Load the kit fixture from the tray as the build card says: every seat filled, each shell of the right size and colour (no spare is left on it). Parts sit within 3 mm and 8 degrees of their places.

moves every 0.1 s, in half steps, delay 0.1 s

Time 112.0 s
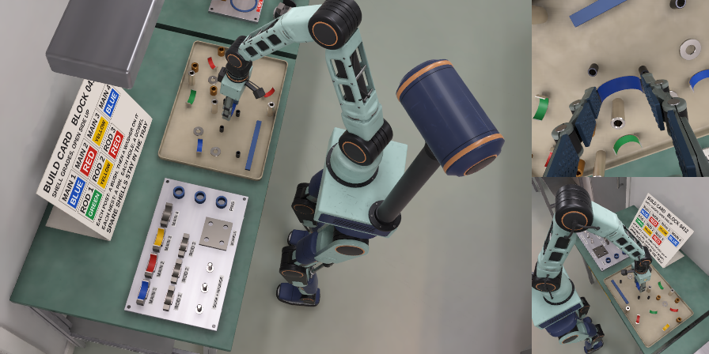C565 R507888480491599494463491408053e558748455

R451498403500494503500
R449502404500494503500
R446504404499494504500
R446502402499494504500e476506467
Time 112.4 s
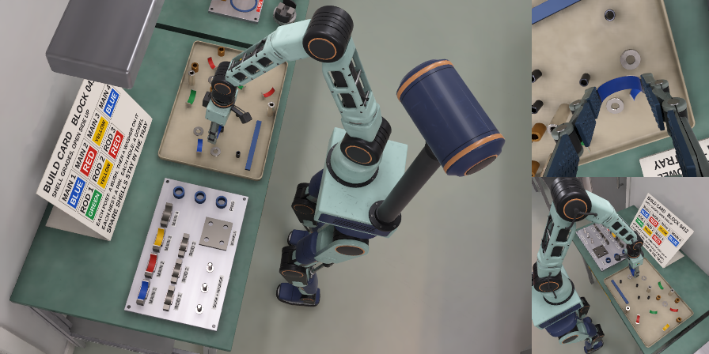C565 R496888459490599494467491406053e554747446

R449500402500494503500e477508464
R449498402501496504500e477508459
R451496403501496504500
R449496404500494503500
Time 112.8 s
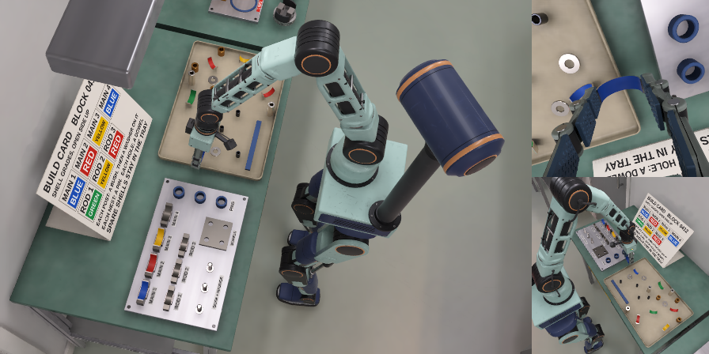C565 R484888438488599494471491405053e548749437

R451500409500494503500
R449502407500494503500
R451504406500494503500
R452504410500494506500
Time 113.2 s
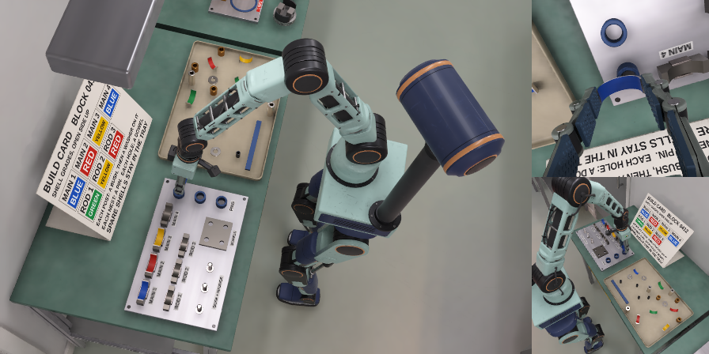C565 R474888417487599494475491404053e542752428

R459502420
R469500433500496503500
R478506457
R489514477
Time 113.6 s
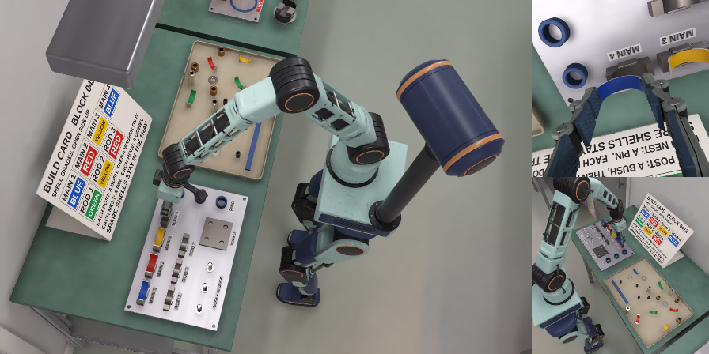C565 R465889401485599495478491403053e537757419

R494520491
R497520497
R499514499
R500508500
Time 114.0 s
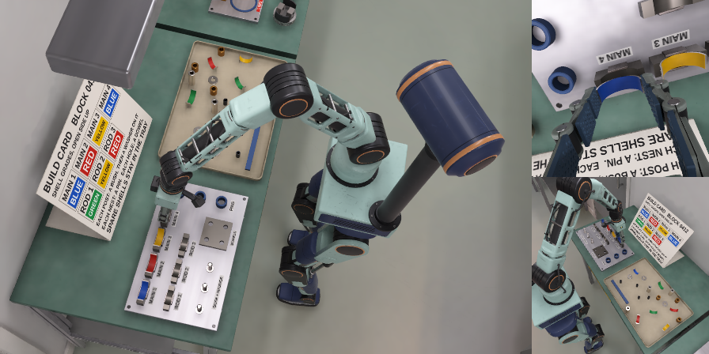C565 R464893399485599494479491403053e534760417

hold
hold
R500500500501500501500
hold
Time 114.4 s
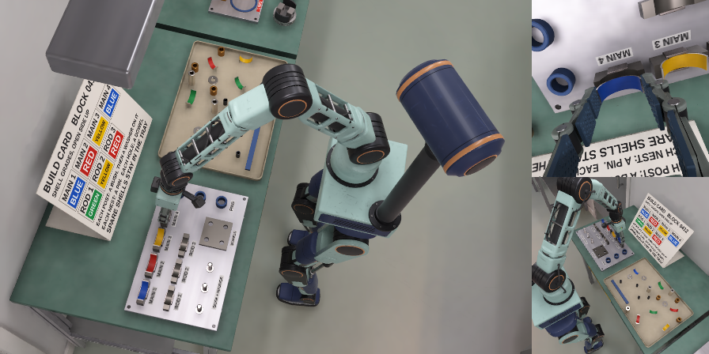C565 R464893399484599494479491403053e533760417

hold
R499504499
R500510497500498500500
R500510497
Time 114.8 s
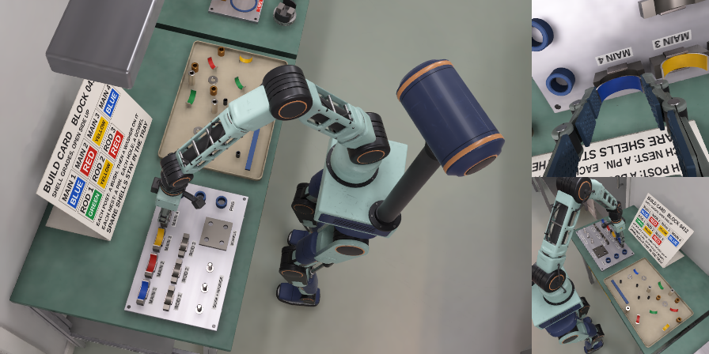C565 R464894399484599495479491403053e533760416

R501506499
R504504499
hold
R504500499
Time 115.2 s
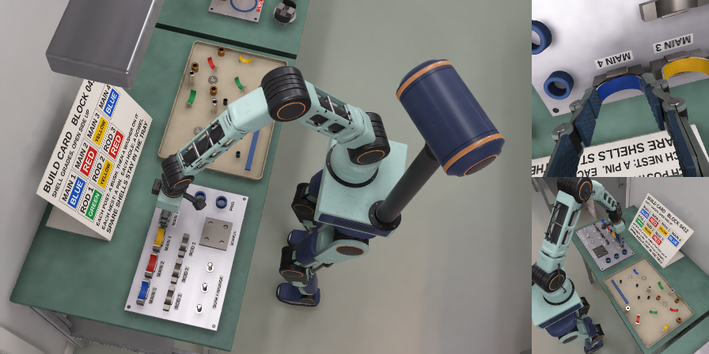C565 R465895399484599495479491403053e533761416

R506500497500500497500
R501502499499500490500
R496504499496500482500
R494506500496500482500
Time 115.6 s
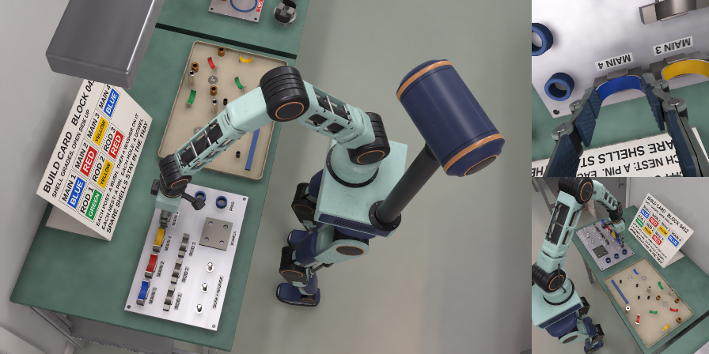C565 R465895399489599494479492403053e532762416

R494506500497500486500
R494504500
R496502499499500499500
hold
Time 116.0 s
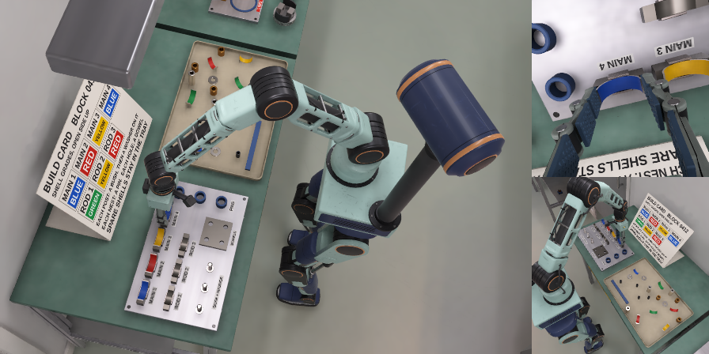C565 R464896399498600493479493403053e527766419

hold
R499500499499502501515
R499500499499502501513
R499502499500500500500
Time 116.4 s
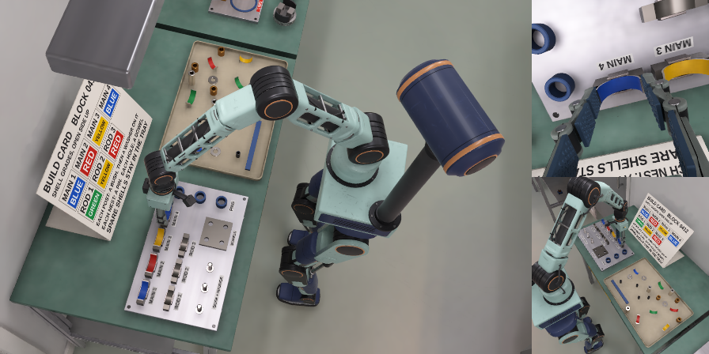C565 R464896399498600492478492403057e527766419

hold
R499500501
hold
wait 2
R500486500
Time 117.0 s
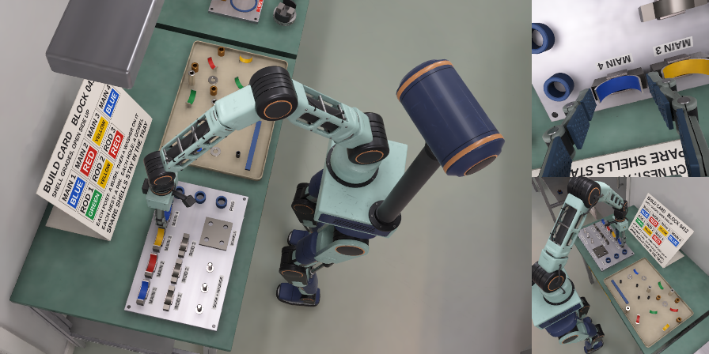C565 R464896399498600492478492403066e527766419

R500472500
R506464509500498500500
R510468524500496500500
R520480550500492500500
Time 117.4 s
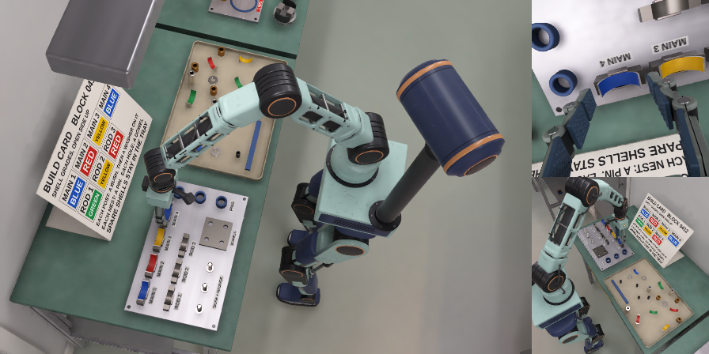C565 R464891400498600492479492403066e529764420

R531494573500486500500
R540500587500482500500
R545500593500482500500
R547500600500480500500
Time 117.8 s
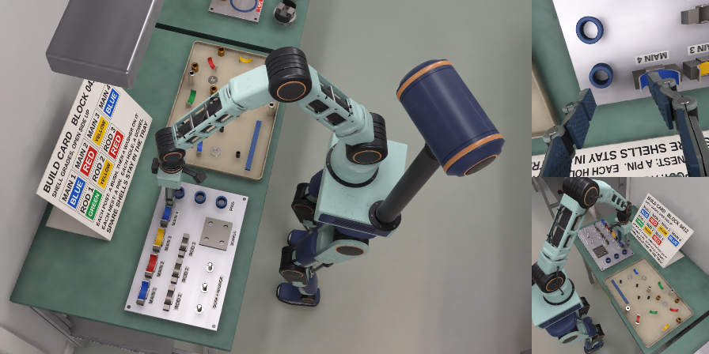C565 R470889414498600492488492401066e535758428

R545498604500480497500
R544500605500480497500
R541500608501480499500
R542500607501482499500
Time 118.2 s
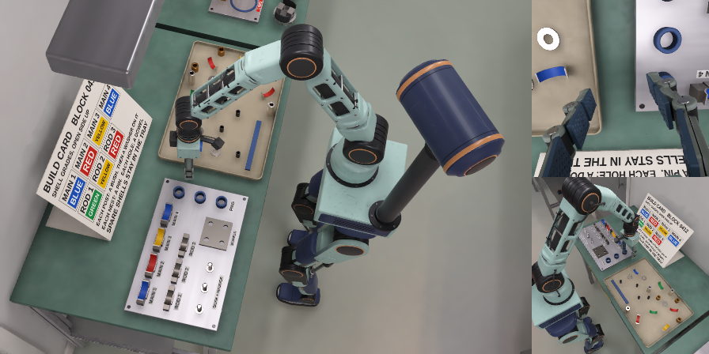C565 R481889436500600491503491400066e542754440

R545498604501482499500
R546502603501480499500
R548504604501480499500
R547506600500480500500
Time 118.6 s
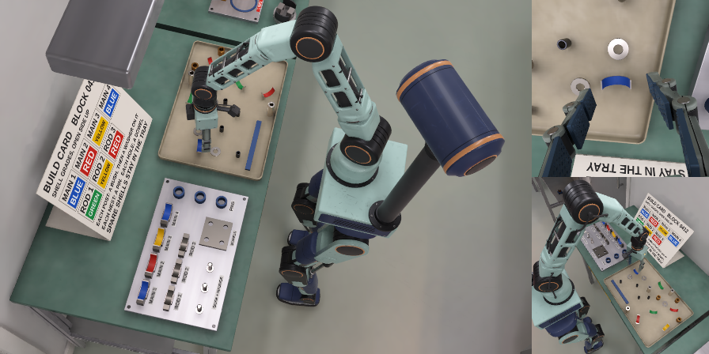C565 R491889459501600492518492402066e548752451

R548504601500480500500
R549498603501480499500e536502551
R548492604501480499500
R544494603501482499500
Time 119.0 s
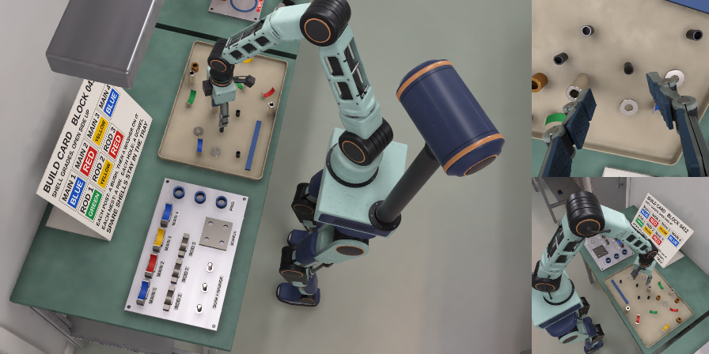C565 R501889481502600492533491406066e555752462

R541498600501482499500
R544500603500480500500
R542502601500482500500
R537504584501486499500
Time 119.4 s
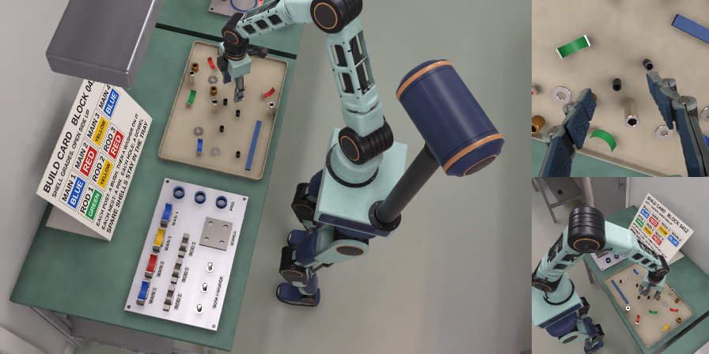C565 R511888504504600492546491412066e562754472

R526510561503488500500
R515524533
R507536516501496501500
R500540506
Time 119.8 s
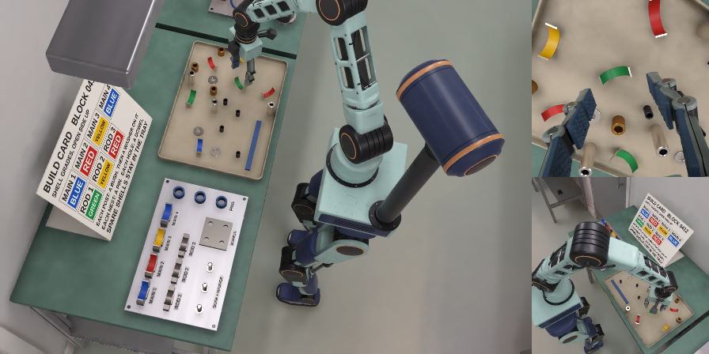C565 R517891518504600493553491416066e565758480

R499534501501500499500
R497520500
hold
hold
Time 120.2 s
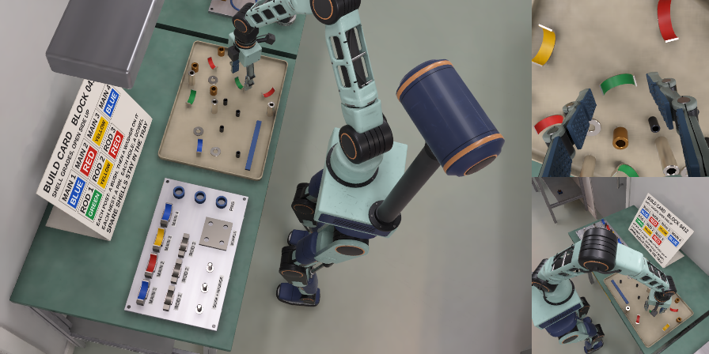C565 R517898519505600493554491416066e563762483

hold
R499512501500498500494
R499524501
R496526501500498500500
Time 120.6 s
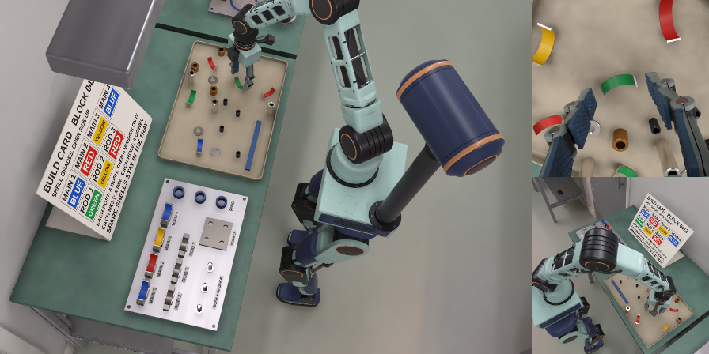C565 R517900519505600493555492417060e562762483

R494520503500498500500
R496514501
R499510501
R500506500
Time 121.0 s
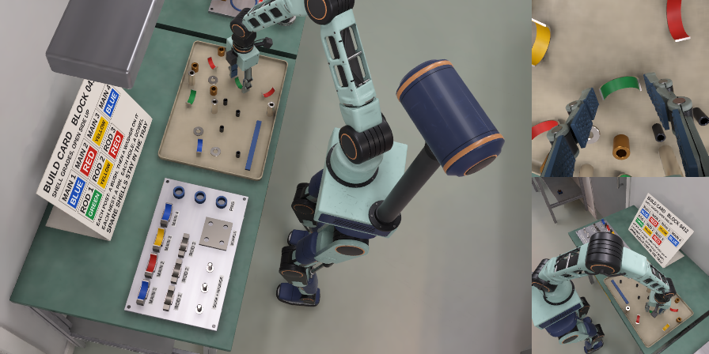C565 R516904519505600493556491417060e560765485

hold
hold
R500500500500500500460
R500500500500500500460
R500500500500500500460
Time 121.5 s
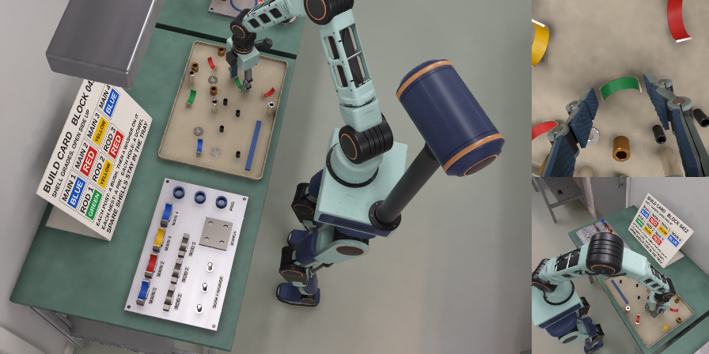C565 R516904519505600493556491417057e560766486

R500500500500500500460
R500500500500500500490
R500500500500500500490
R500498500500500500490
R500490500
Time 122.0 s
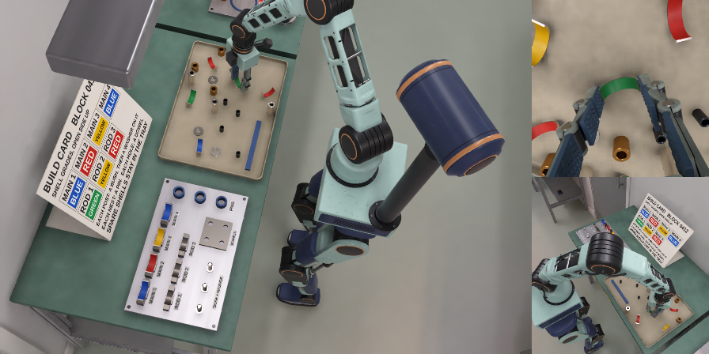C565 R516904519505600493556491417046e560766486

R501478501
R501464501
R501456501
R500462500
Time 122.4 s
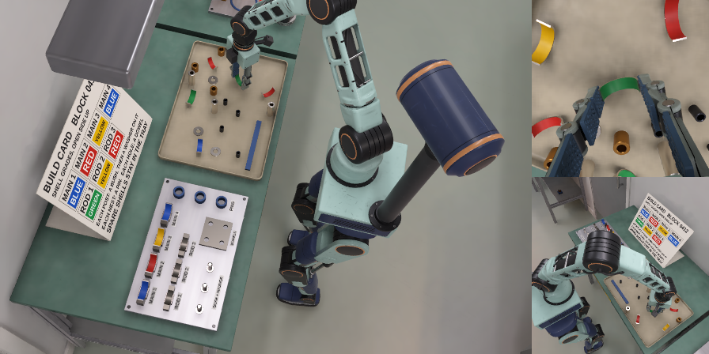C565 R516900519505600493556492417046e562763484

R500472500
R500486500
hold
hold
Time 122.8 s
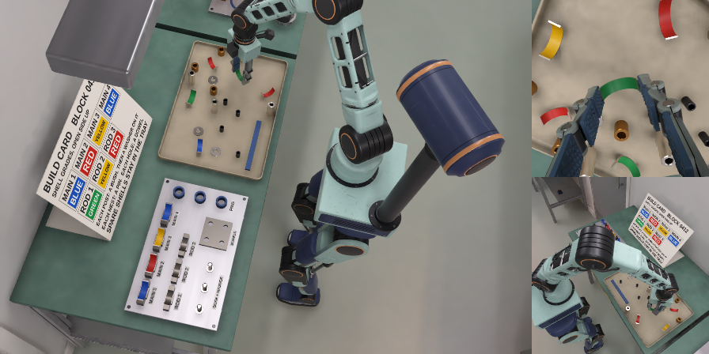C565 R516893519505600493556492417046e564760481

hold
R500490500
R500482497
R500482486
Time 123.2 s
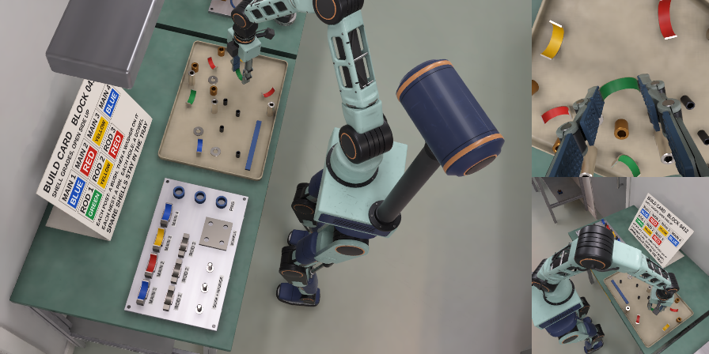C565 R516892519505600493556492417046e564760481

R499488470500504500500
R494494445500508503500
R490498421500510503500
R489498402500510500500
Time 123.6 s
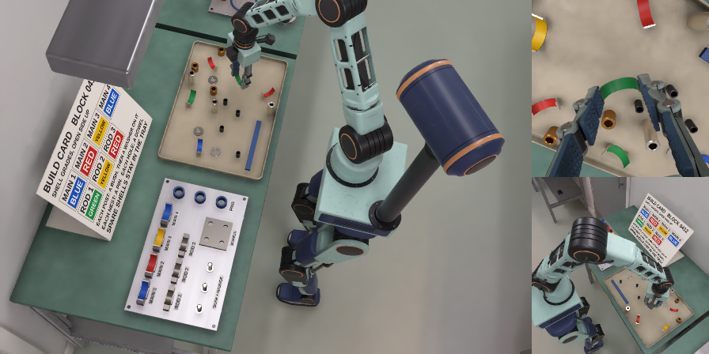C565 R515890510503600493552492415046e565756476

R486498391499512501500
R486500388499514501500
R485502392499514501500
R482504392499514501500
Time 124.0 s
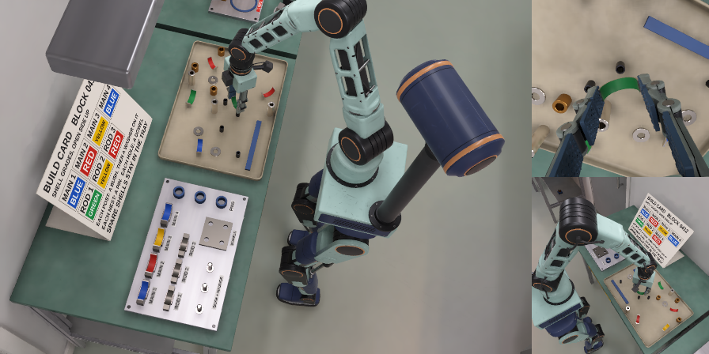C565 R512890487502600494544493411046e562750465

R482504395500512503500
R482502392499512504500
R481500388497514503500
R479496392499514501500
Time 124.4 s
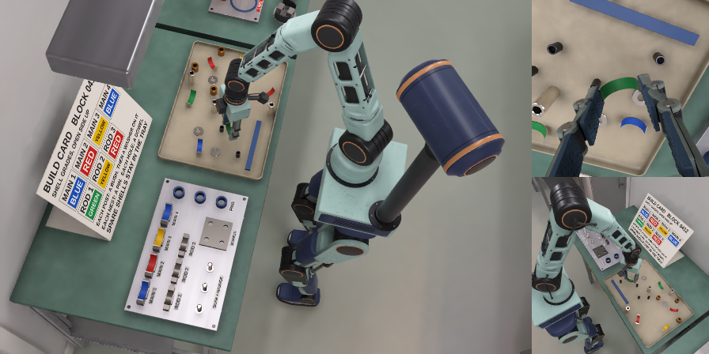C565 R508890463499600494535495407046e559747453

R479498395499514501500
R478500396497512503500
R479502398497512503500
R478502396499514504500
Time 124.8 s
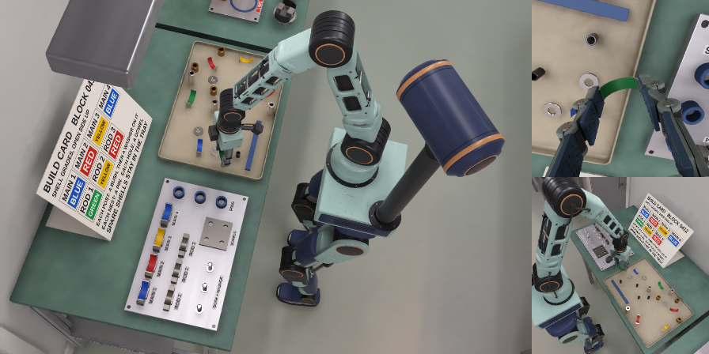C565 R503890440497600493526494404046e556746442

R476500398500514503500
R475500399499514501500
R472500402497514503500
R468500400497512503500
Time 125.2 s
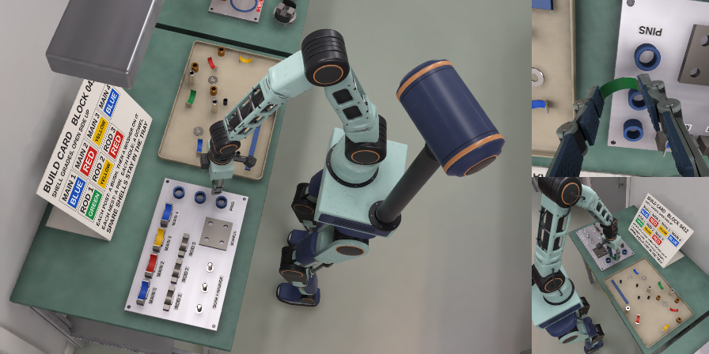C565 R498890418495600494515495401046e551747430

R465500395499512504500
R468502392499514504500
R471500392499514504500
R471498395497514503500
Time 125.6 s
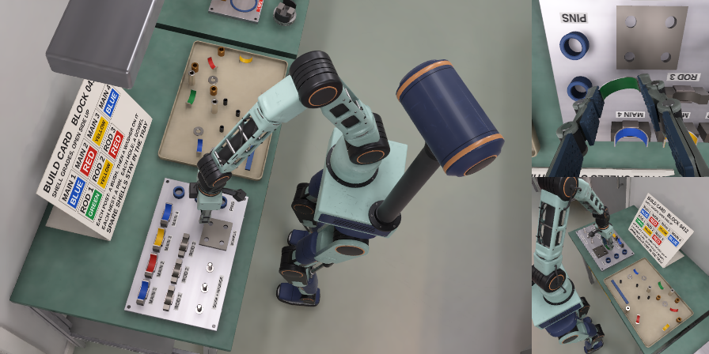C565 R490891395492599494505495400046e547750418

R466496396497512503500
R463496396499512504500
R463498396499514504500e478530449
R466500399499514504500
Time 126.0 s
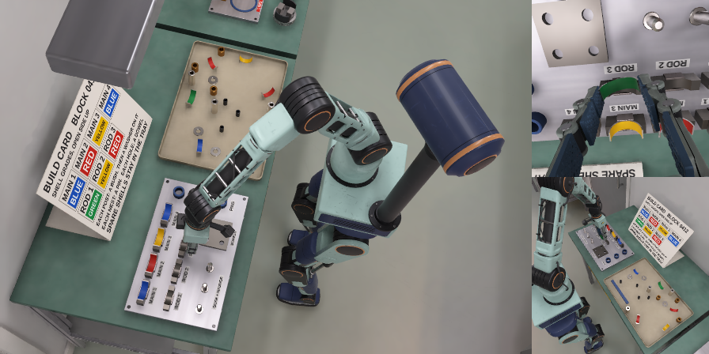C565 R483890373489599495495494400046e543755406

R468502398497512503500
R465502398497512503500
R465500403499512504500
R466496419499512504500
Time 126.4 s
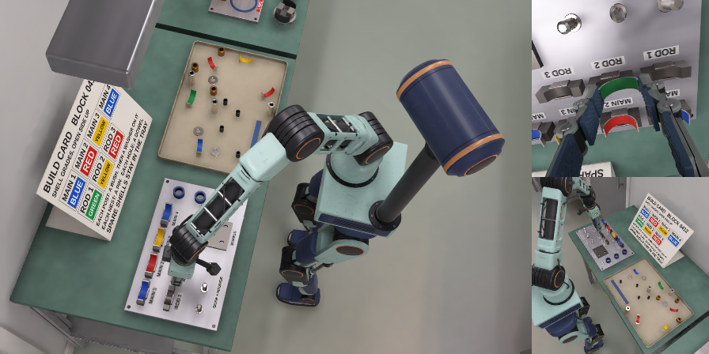C565 R475890351487599495485493401046e538764394

R471496433499510504500
R479504459
R489514477499502501500
R496520493
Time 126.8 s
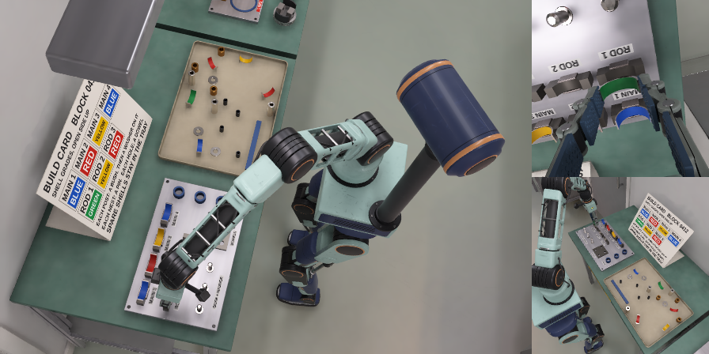C565 R469890338485599496480493402046e535772385

R499522499
R499516501499500501500
R500508503
hold
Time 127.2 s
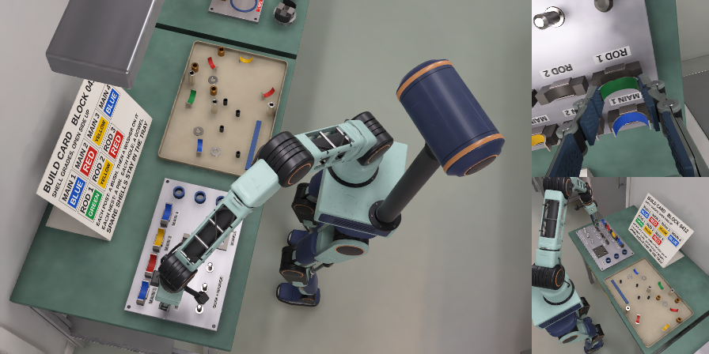C565 R469894338485599495479492403046e534774384

R500500500
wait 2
R501508501
R503514500501498501500
R503514500
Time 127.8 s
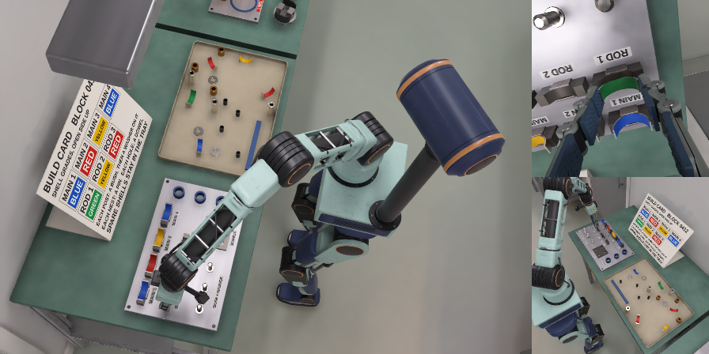C565 R469895338484599495479492402046e534774384

R503508500
R501504501
R503502500
R504502499
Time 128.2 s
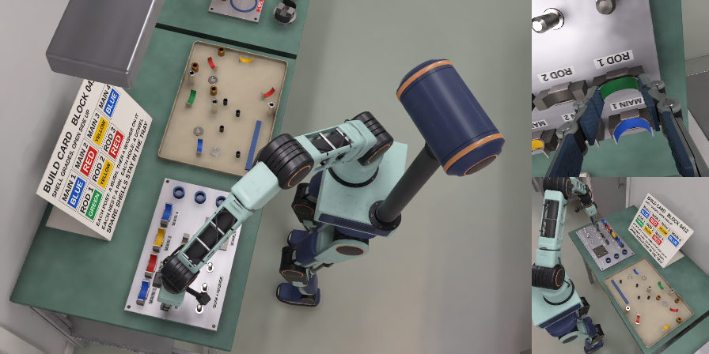C565 R470897338484599495480492402046e534775383

R504504499500500497500
R500504500497500489500
R496504501496500482500
R496506501496500482500
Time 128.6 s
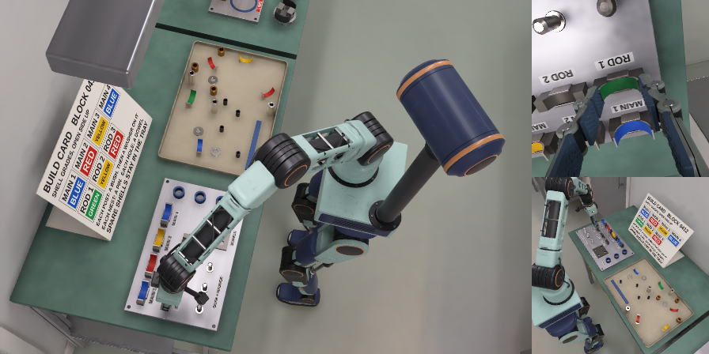C565 R470897338489599495480492402046e532776384

R496506501497500486500
hold
R499504501
hold
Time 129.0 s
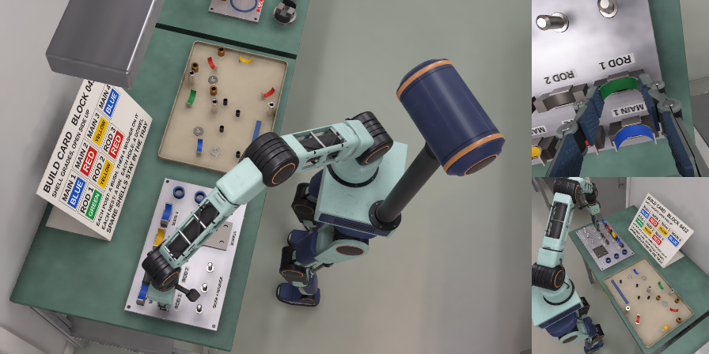C565 R469898338498600493479493403046e527781387

hold
R499504501500500500514
R499504501500500500513
hold
hold
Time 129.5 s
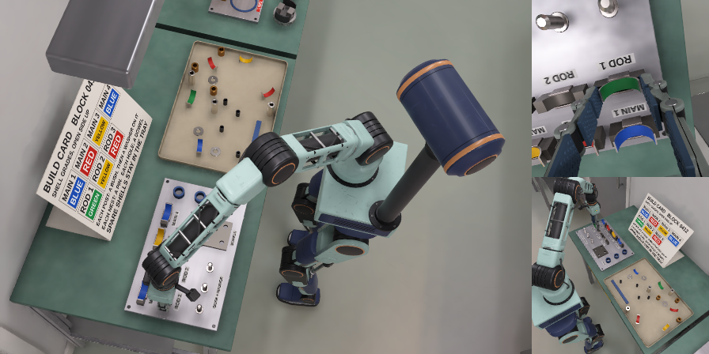C565 R469898339498600493479493403055e527781387

hold
hold
R500486500
R500472500
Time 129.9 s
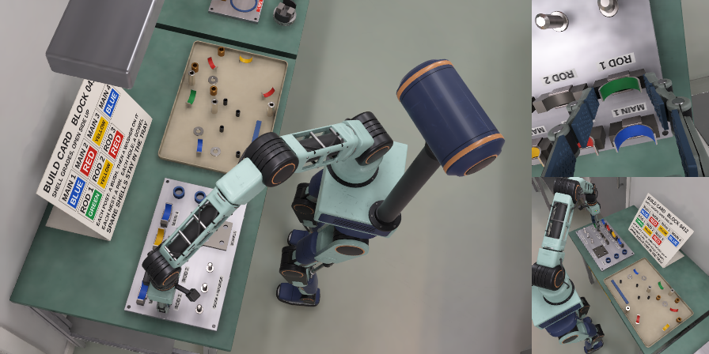C565 R469898339498600493479493403059e527781387

R504462507500502500500
R511464520500506500500
R519476546500510500500
R526492567500514500500
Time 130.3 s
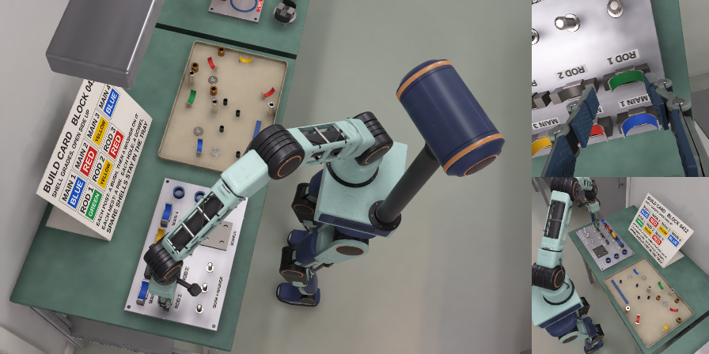C565 R471891341497600493476492403059e530776389

R531498587500518500500
R534498595500520500500
R535496605501522499500
R535496608501522499500
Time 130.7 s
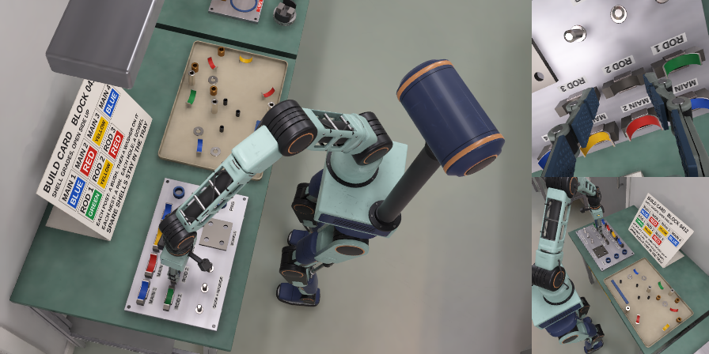C565 R478890361496600493463492407059e535765398

R535498602501522499500
R537498604501522499500
R538500602500522497500
R537504601499522499500
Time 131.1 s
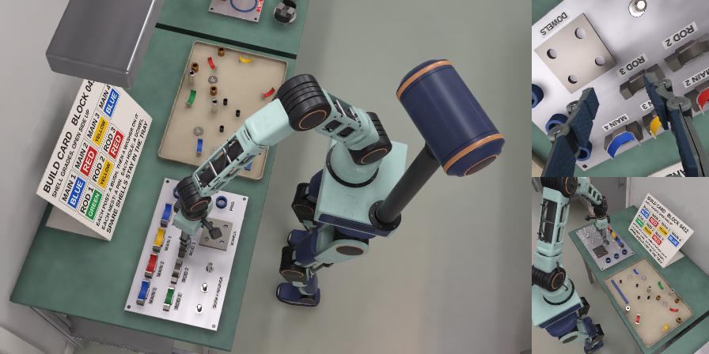C565 R485889383495600493448492415059e541756408

R538504605501522499500
R537500604501522499500
R531498607501522499500
R525496609501522499500
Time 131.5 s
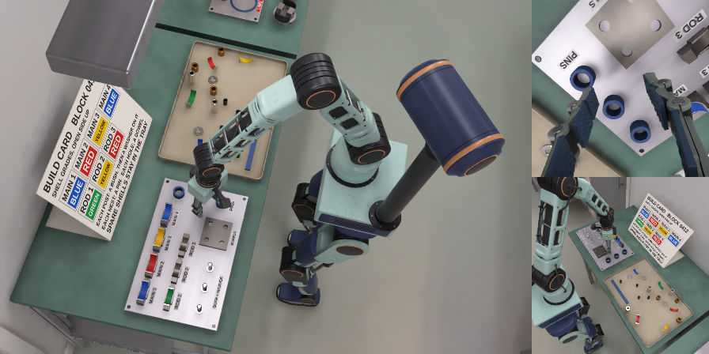C565 R493890406494600494435491425059e546750417

R524496614501522499500
R524498614500522500500
R527502611500522500500
R529504608501522499500
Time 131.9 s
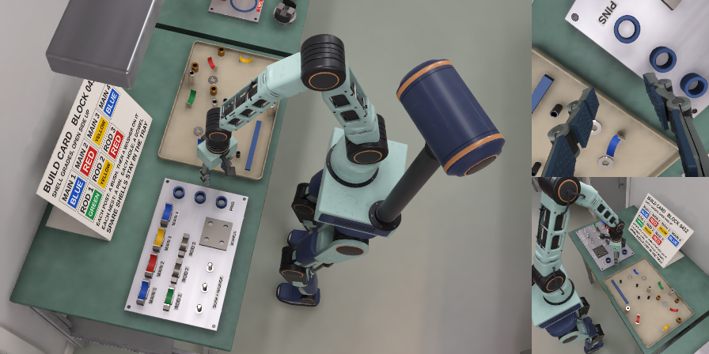C565 R498889430493600495423491437059e550747427

R528504607501522499500
R528502612501522499500
R527500611500522500500
R527500608500522500500
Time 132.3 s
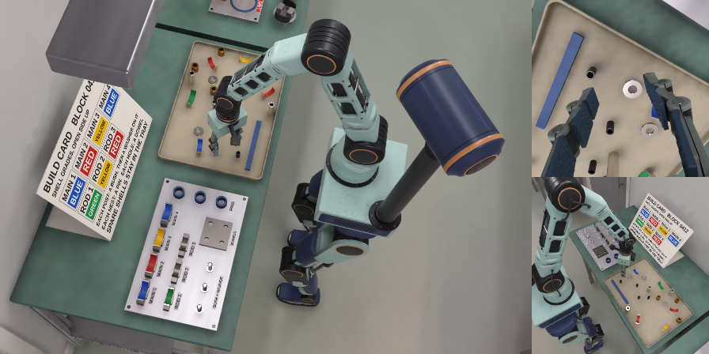C565 R504890454493600496414491450059e552746436

R525502606503522500500
R524502608503522500500
R521500608501522499500
R521500605500522500500e501514550
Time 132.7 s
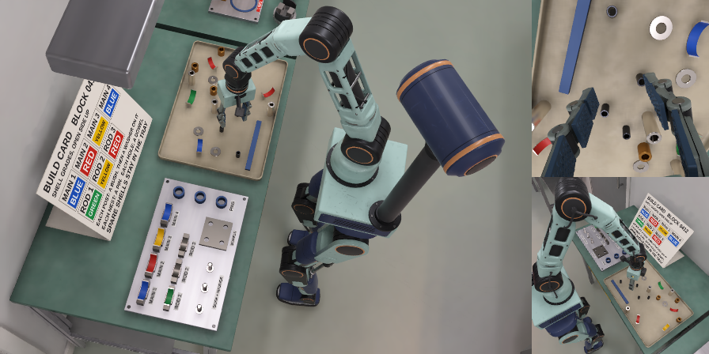C565 R510890478492600497406491466059e553748446

R518500605500522500500e502516551
R519502609501522499500
R517504609503522500500
R517504606503522500500
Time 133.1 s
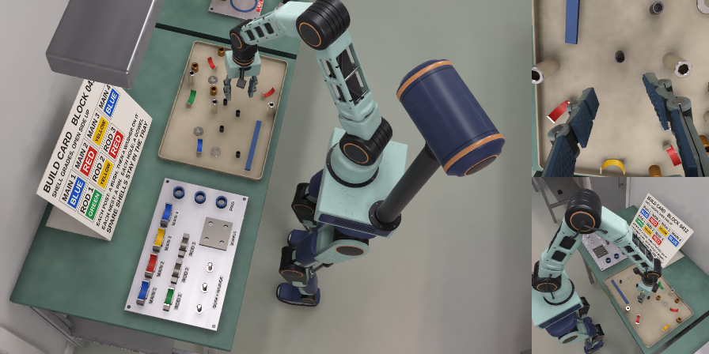C565 R514890501492600498402492481059e552752457

R515500608500522500500
R512498613500522500500
R514500609501522501500
R515500605503520500500
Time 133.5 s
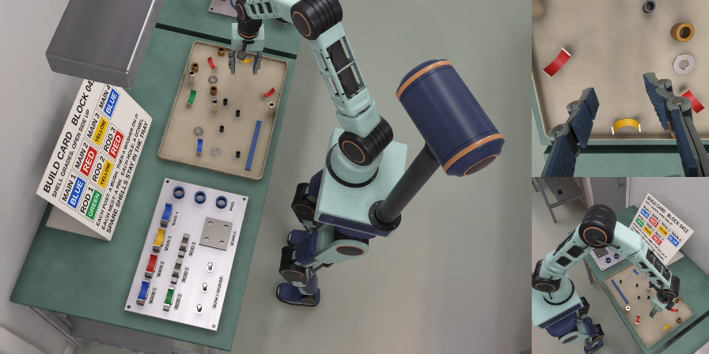C565 R517890525492600499400492498059e551759469

R513498591503518500500
R507500571501514501500
R502514545501508501500
R500530523
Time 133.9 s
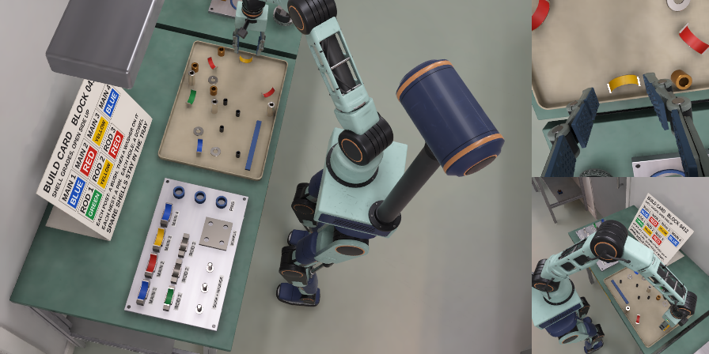C565 R519891543491600500401491510059e550766479

R498536507501502499500
R500530503
R500518500
hold
